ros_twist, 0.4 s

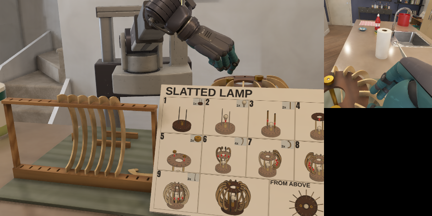R 709 251 1217, -42 34 -84, 61 79 1, 14, tips 15 33 122, 23 62 123, 6 62 123, -9 31 78, -18 32 71. Base. Camera 1659 70 1412, -95 1 -30, 2 100 -3

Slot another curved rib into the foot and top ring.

twist: {linear: {x: 0.002, y: -0.001, z: 0.009}, angular: {x: 0.00, y: 0.00, z: 0.00}}
gripper: {position: 0.014}
thumb: {thumb_x: 0.000, thumb_y: 0.000, thumb_z: 0.000}
index: {index_x: 0.000, index_y: 0.000, index_z: 0.000}
middle: {middle_x: 0.000, middle_y: 0.000, middle_z: 0.000}
ring: {ring_x: 0.000, ring_y: 0.000, ring_z: 0.000}
little: {little_x: 0.000, little_y: 0.000, little_z: 0.000}
cmd_vel: {linear: {x: 0.000, y: 0.000}, angular: {z: 0.000}}
